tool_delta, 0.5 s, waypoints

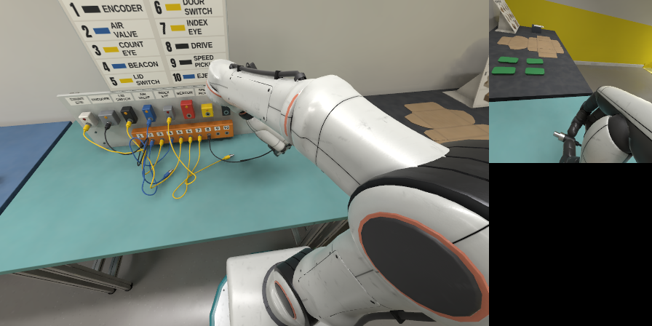R 121 422 466, 13 93 35, 91 3 -40, 0, tips 24 51 155, 26 79 157, 9 64 89, -14 61 79, -31 60 72. Base. Head -8 49. Camera 1410, 0 75 66, 100 0 0

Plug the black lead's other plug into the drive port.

R523471501510500467501t500509495i502491495m500500500r500500500l500500500 B500500500 E501500
